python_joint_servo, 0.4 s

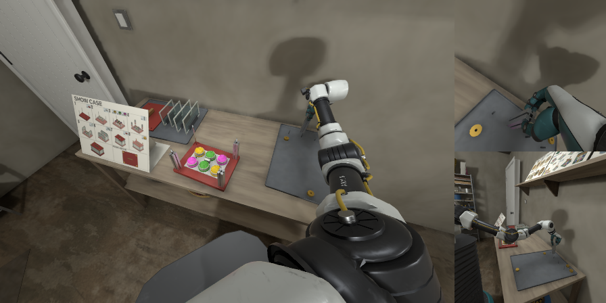R joints 40 54 55 29 -68 18, 471 -729 157, 0 0 -100, 70 -72 0, 20, tips 15 29 124, 24 65 125, 7 65 125, -10 41 60, -21 40 54. Torso joints 359. Base. Camera 76 -43 637, 58 -30 -76, -45 -89 1
arm.servo_j([0.694, 0.935, 0.963, 0.509, -1.189, 0.319])
arm.gripper.move(0.020)
arm.move_thumb(0.015, 0.029, 0.124)
arm.move_index(0.024, 0.065, 0.125)
arm.move_middle(0.007, 0.065, 0.125)
arm.move_ring(-0.010, 0.041, 0.060)
arm.move_little(-0.021, 0.040, 0.054)
torso.move(0.359)
base.move(0.000, 0.000, 0.000)

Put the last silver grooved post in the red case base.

arm.servo_j([0.633, 0.904, 1.248, 0.611, -1.340, 0.234])
arm.gripper.move(0.006)
arm.move_thumb(0.016, 0.036, 0.123)
arm.move_index(0.023, 0.061, 0.124)
arm.move_middle(0.006, 0.062, 0.124)
arm.move_ring(-0.010, 0.041, 0.059)
